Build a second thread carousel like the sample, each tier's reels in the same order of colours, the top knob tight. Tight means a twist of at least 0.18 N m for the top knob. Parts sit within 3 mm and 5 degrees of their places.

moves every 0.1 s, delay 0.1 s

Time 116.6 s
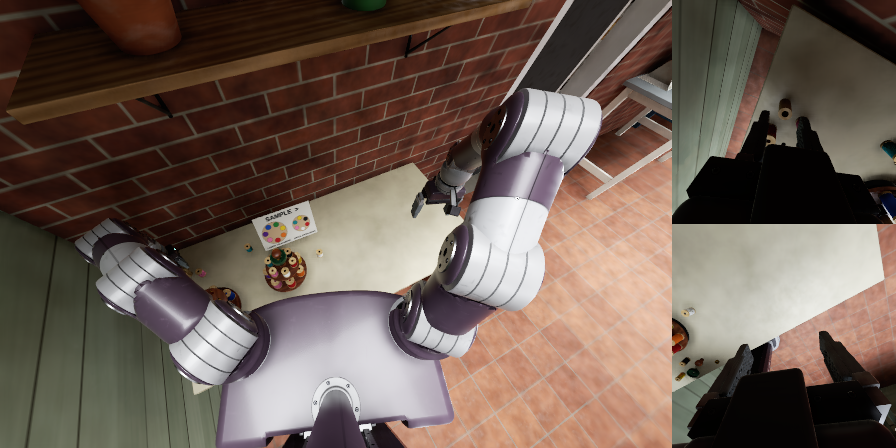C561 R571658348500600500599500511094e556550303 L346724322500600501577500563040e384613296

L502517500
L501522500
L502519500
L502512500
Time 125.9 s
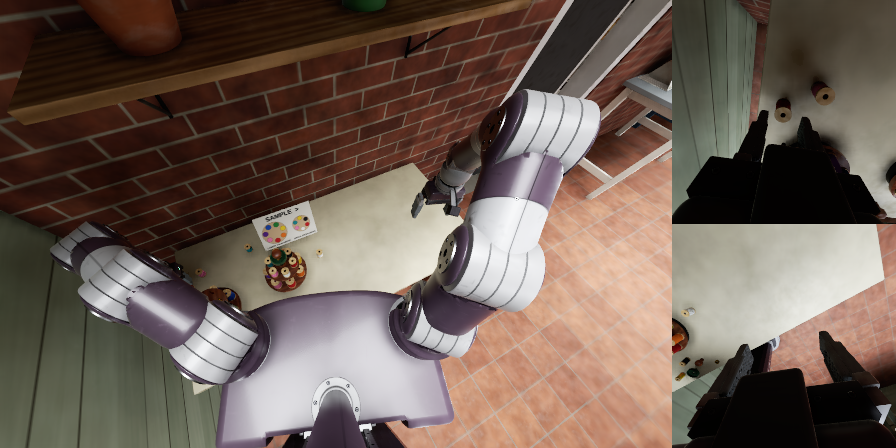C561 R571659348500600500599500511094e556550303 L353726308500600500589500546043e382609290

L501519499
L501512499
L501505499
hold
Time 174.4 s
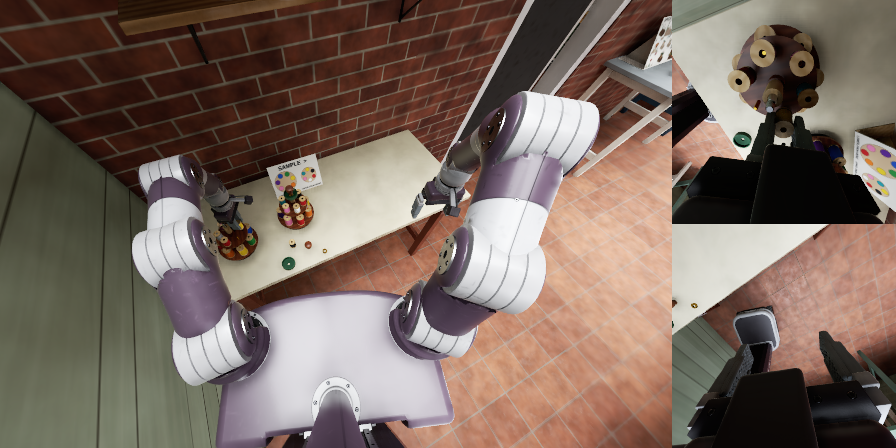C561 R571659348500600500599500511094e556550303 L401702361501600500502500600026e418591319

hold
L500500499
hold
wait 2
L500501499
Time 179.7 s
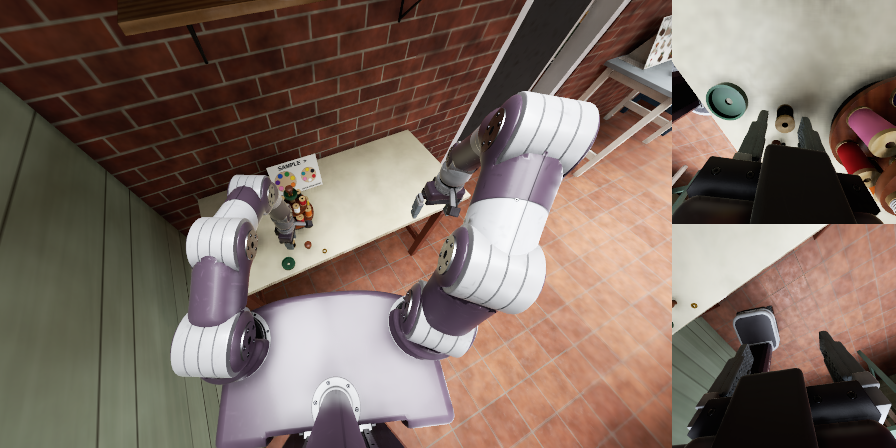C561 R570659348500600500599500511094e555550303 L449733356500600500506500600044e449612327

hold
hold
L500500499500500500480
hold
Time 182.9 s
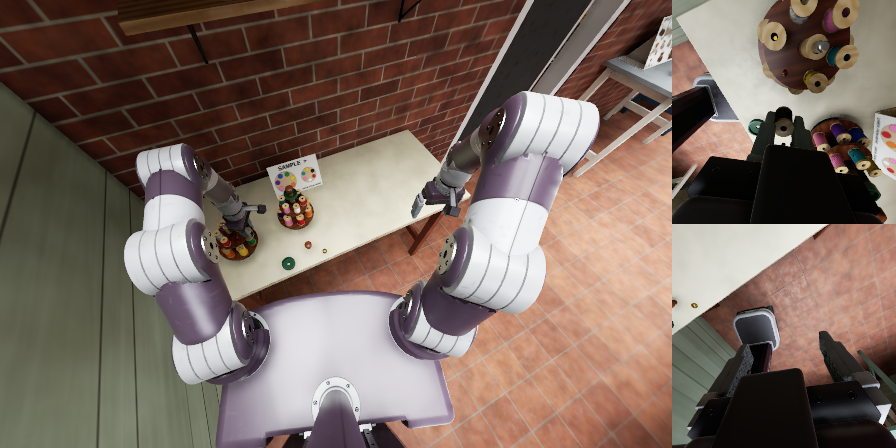C561 R571659348500600500599500511094e555550303 L410697350500600501506499600025e422580314

L474492496
L485499498
L493504499
hold
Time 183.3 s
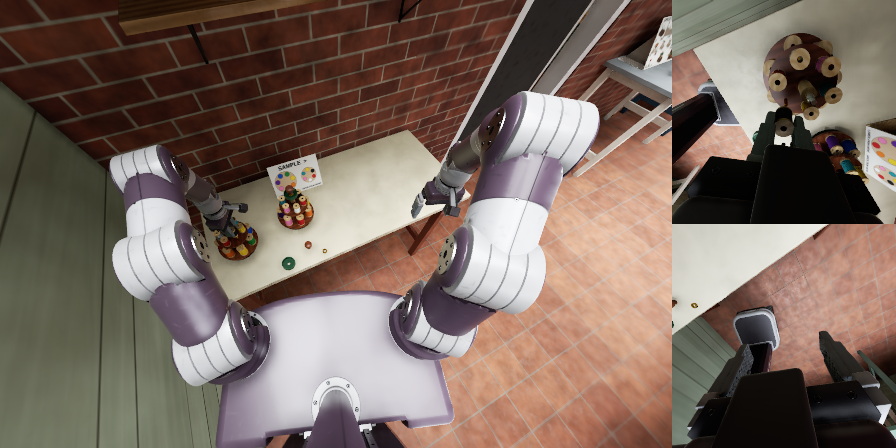C561 R571659348500600500599500511094e556550303 L400695349500600500506500600025e418581313

hold
L500499499
hold
L500501499
L501508501
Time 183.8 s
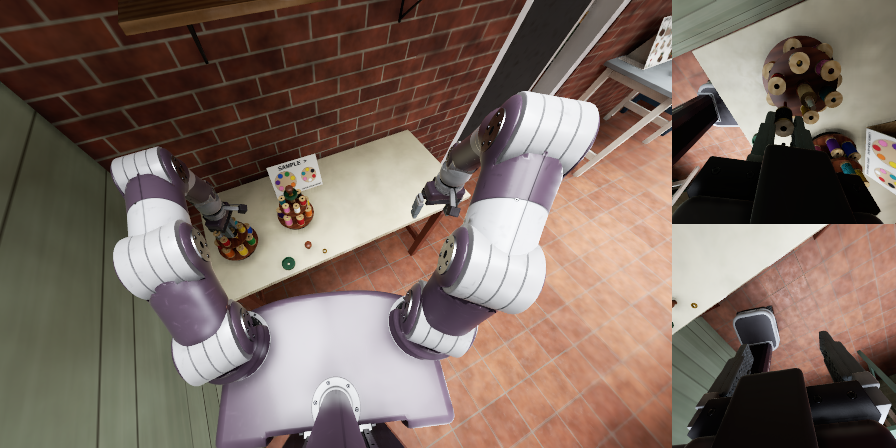C561 R571659348500600500599500511094e555550303 L399696349500600501506499600025e417581313

L502514502
L502512501
L501506500
L501504499
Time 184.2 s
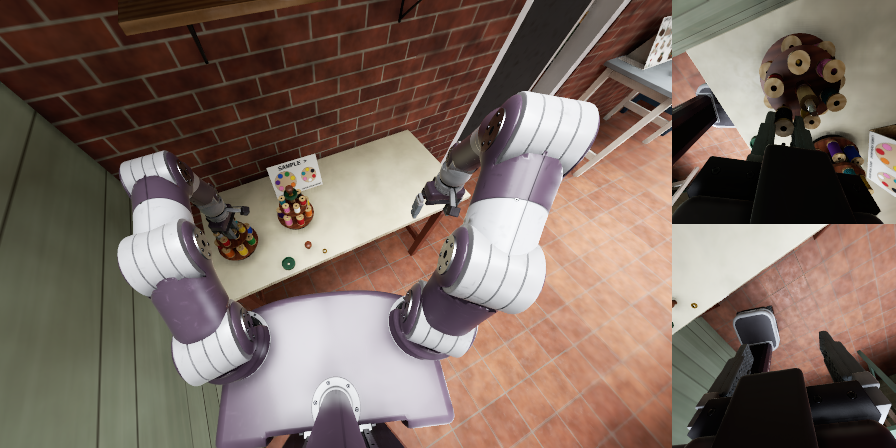C561 R571659348500600500599500511094e556550303 L400701350500600500506500600025e417585315

L501503499
L500502499
hold
hold
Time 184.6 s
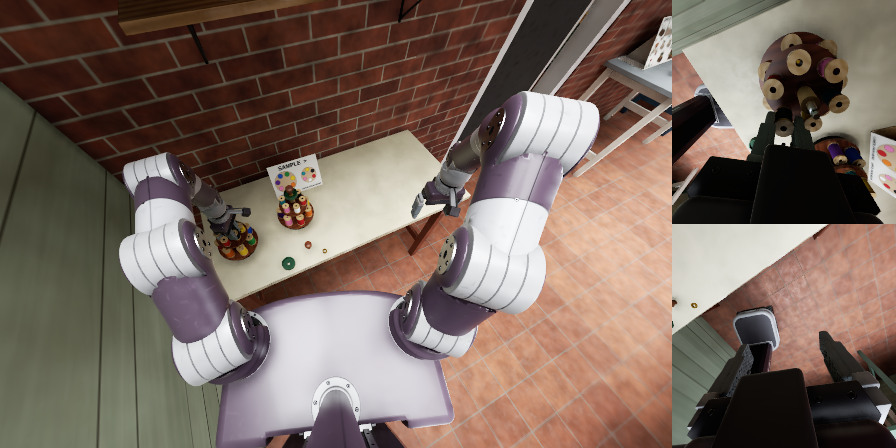C561 R571659348500600500599500511094e555550303 L400702350500600501506499600025e417586315

hold
L501506499
L501512499
L500511500
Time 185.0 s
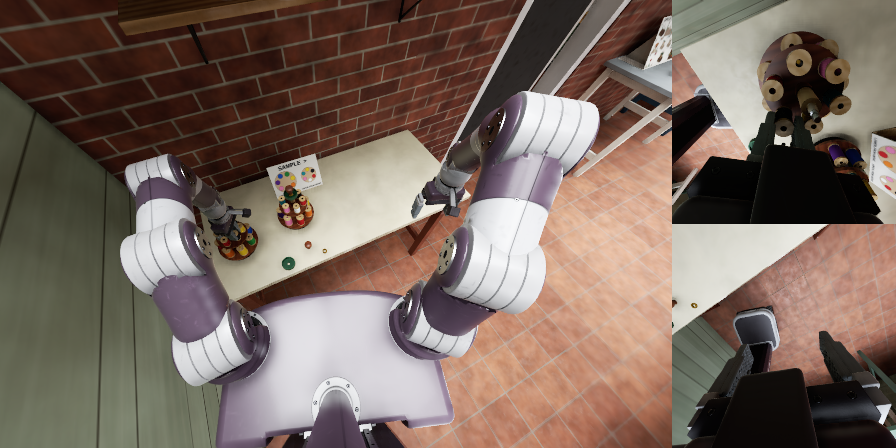C561 R571659348500600500599500511094e555550303 L400706350500600500506500600025e417588316

L500507500500500500515
L500503500500500500510
hold
hold
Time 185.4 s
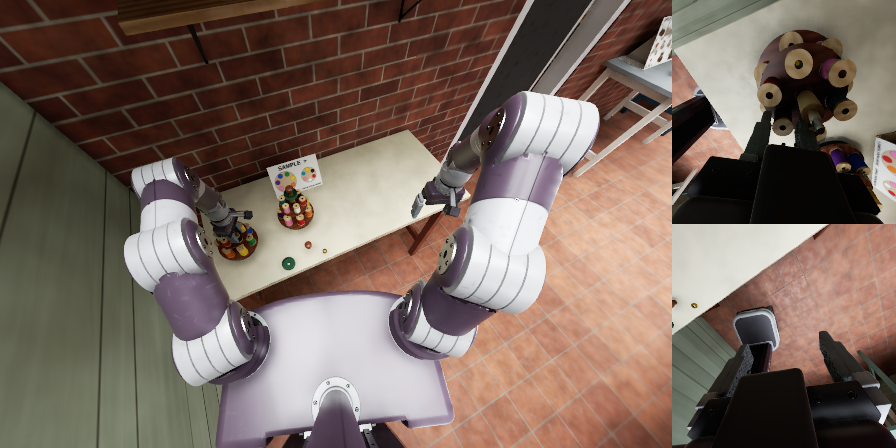C561 R571659348500600500599500511094e556550303 L400707350500600500506500600035e416590317

L500498498
L500494498
L501489499
L504482498
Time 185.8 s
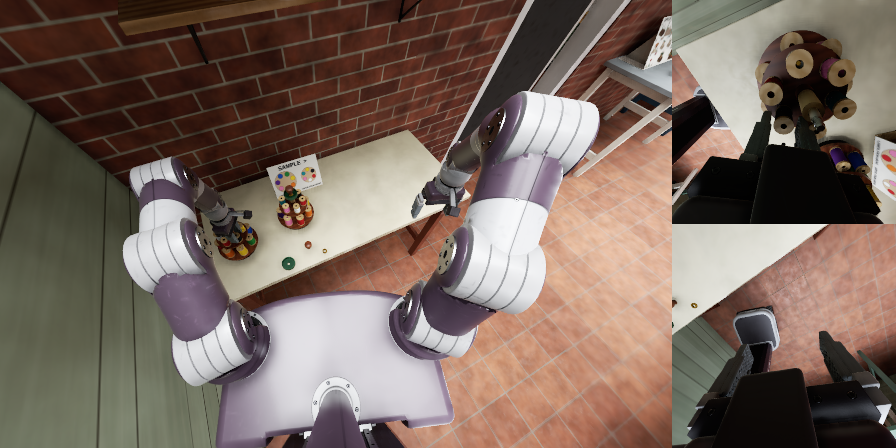C561 R571659348500600500599500511094e556550303 L400704350500600500506500600035e417588316

L510480495500500500511
L519490490
L528505485500499500522
L537516482
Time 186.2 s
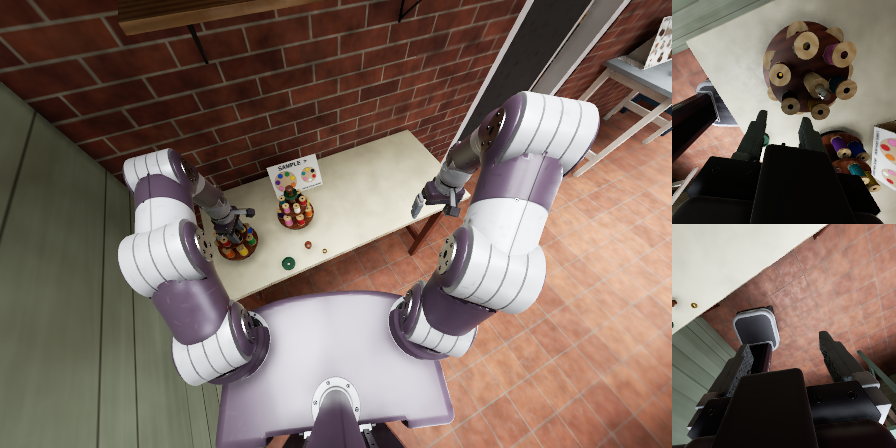C561 R571659348500600500599500511094e555550303 L410702346499600501505499600069e421583315

L543522481500499500505
L547524481
L549523483
L549523485
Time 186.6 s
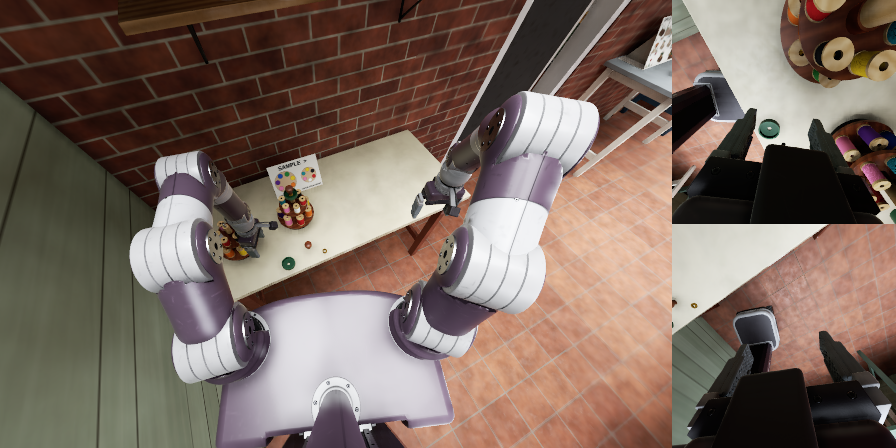C561 R570659348500600500599500511094e555550303 L427711340499600500505500600074e433587318

L548523486500499499500
L540520489
L530517491
L517515495
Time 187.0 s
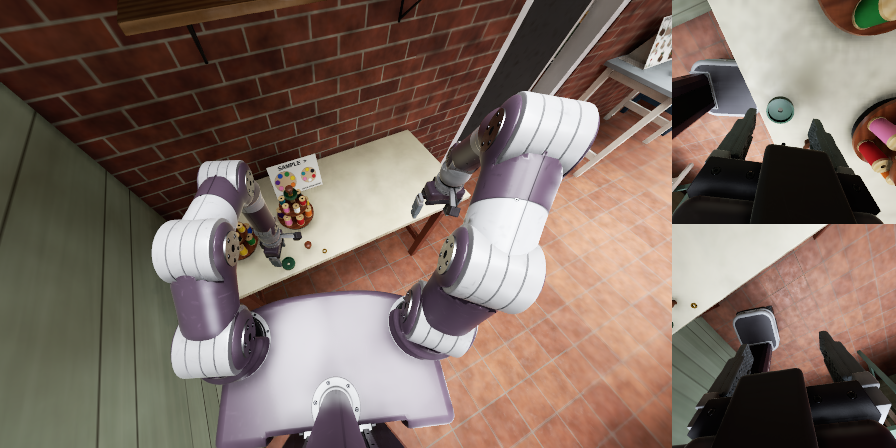C561 R570659348500600500599500511094e555550303 L444720335499600500504500600074e445595321

L507513497
L501507499
hold
hold
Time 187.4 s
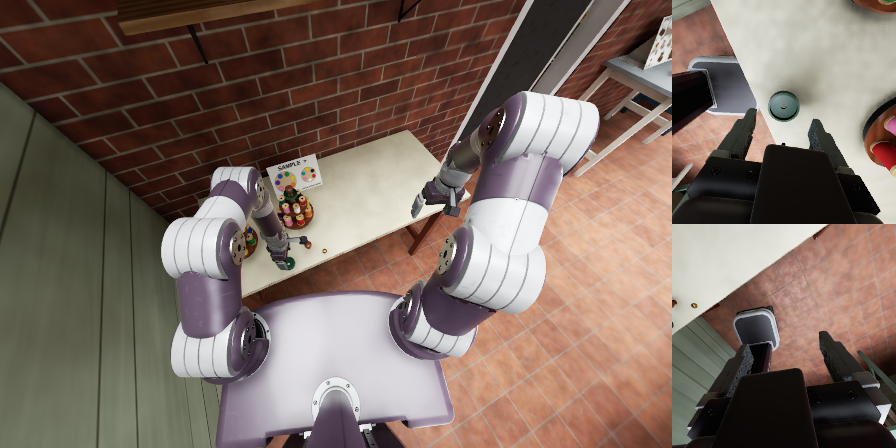C561 R570659348500600500599500511094e555550303 L446724335499600500504500600074e447598321

hold
L500503499
L501508499
L501515499
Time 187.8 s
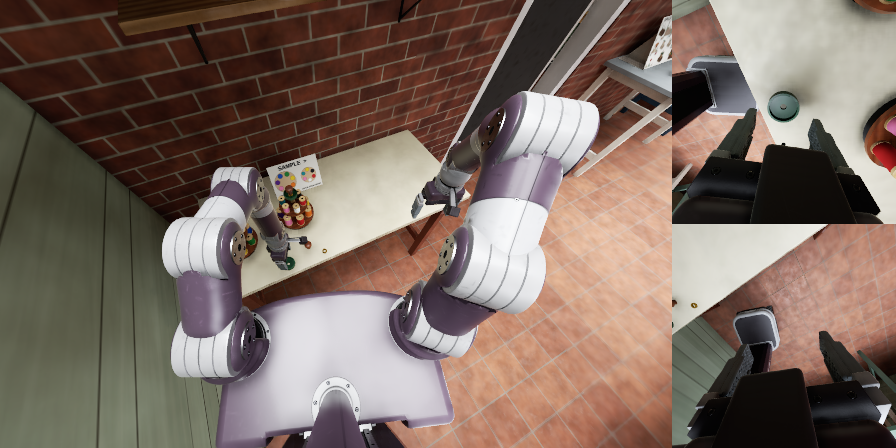C561 R570659348500600500599500511094e555550303 L446727335500600500504500600074e447600322

L500520499
L500522498
L500521499
L500516500
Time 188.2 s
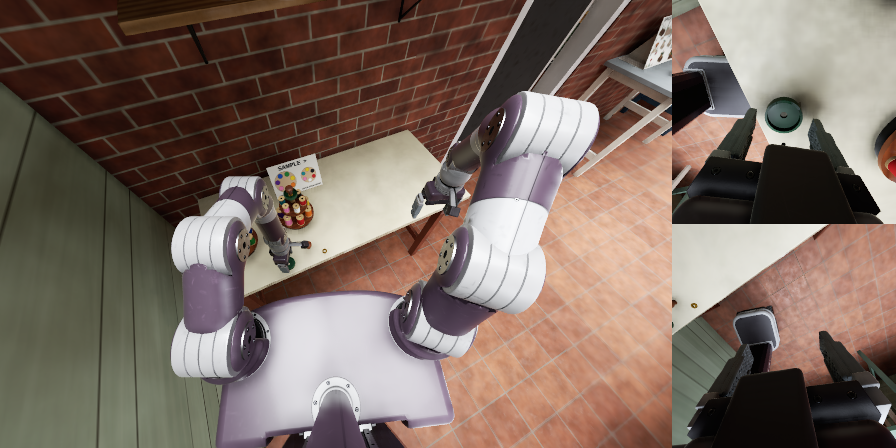C561 R570659348500600500599500511094e555550303 L447736335500600500504500600074e447609323

L500510500
L500505499
hold
hold
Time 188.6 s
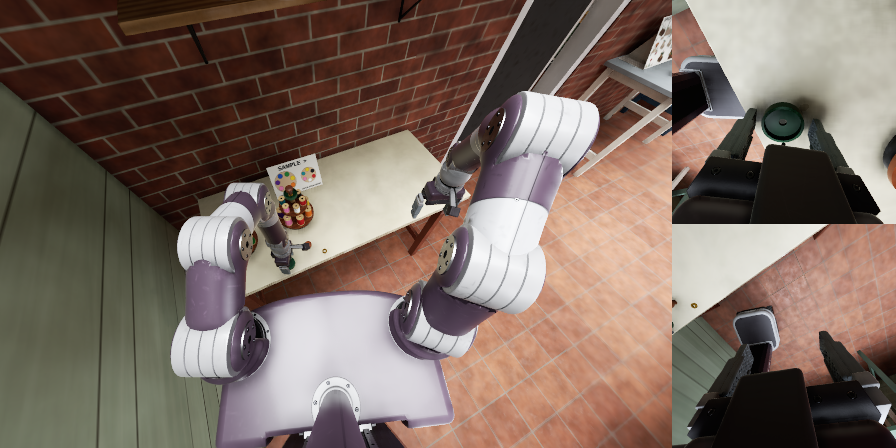C561 R570659348500600500599500511094e555550303 L447738335500600500504500600074e447612323

L500499499500500500470
hold
hold
hold
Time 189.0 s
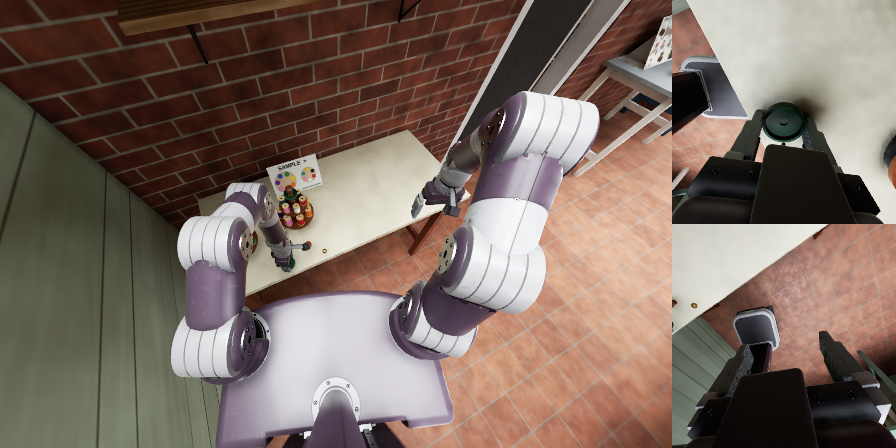C561 R570659348500600500599500511094e555550303 L447738335500600500504500600055e447612323

L499498499
L500493499
L500487499
L500477499
L501470498
